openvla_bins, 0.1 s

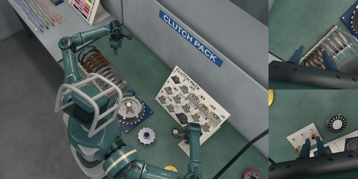R 317 308 1440, 1 49 87, -40 -80 45, 20. L -106 -262 1567, 1 48 88, -36 82 -45, 58. Base. Camera 2328, -1 -48 -88

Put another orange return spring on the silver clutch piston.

128 131 133 128 128 128 45 128 128 128 128 128 128 135 128 128 128
